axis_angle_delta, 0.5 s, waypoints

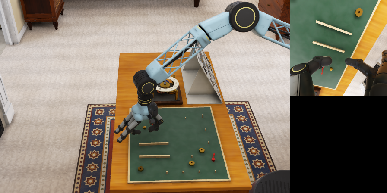R 861 234 94, 1 0 -100, 87 49 1, 36, tips 0 -30 158, 30 125 157, 0 28 160, -30 123 159. Camera 600 1388 1205, 17 -78 -61, -98 -21 -1

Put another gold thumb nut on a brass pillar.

position: -1.2 13.0 -4.2; rotation: 0.01 -0.01 -1.00 34.8; gripper: 3.6; thumb: 0.0 0.0 0.1; index: 0.0 0.0 0.0; middle: 0.0 0.0 0.0; ring: 0.0 0.2 -0.2
